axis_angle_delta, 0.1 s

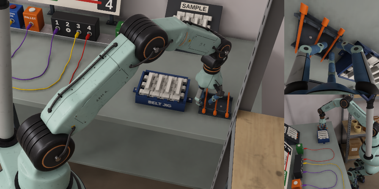R 583 64 36, 0 0 -100, -72 69 0, 27, tips 0 -22 147, 19 11 147, -19 11 146. Base. Camera -173 -670 1054, 39 60 -70, 86 -51 4

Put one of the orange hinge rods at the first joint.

position: 0.0 0.0 -0.2; rotation: 0.05 -0.93 0.36 0.1; gripper: 2.7; index: 0.0 0.0 0.0; middle: 0.0 0.0 0.0
